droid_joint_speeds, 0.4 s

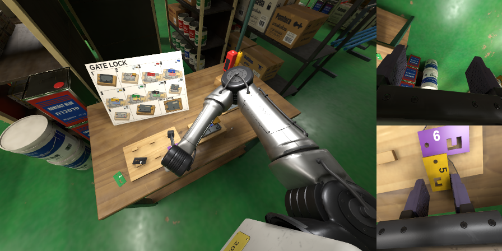R joints 87 31 -109 134 -122 87 122, 375 -104 34, 31 -9 -95, -26 -97 1, 37. L joints 137 5 51 116 35 91 41, 46 519 444, 0 0 -100, 0 100 0, 94. Torso joints 306. Base. Head -39 58. Camera 213 -44 580, 41 -34 -85, -64 -77 0

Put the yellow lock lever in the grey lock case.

[-0.01, 0.00, -0.08, 0.00, -0.15, -0.03, 0.06, 0.61, 0.00, 0.00, 0.00, -0.01, 0.00, 0.00, 0.00, 0.00, -0.002, 0.000, 0.000, 0.000, 0.00, 0.00]
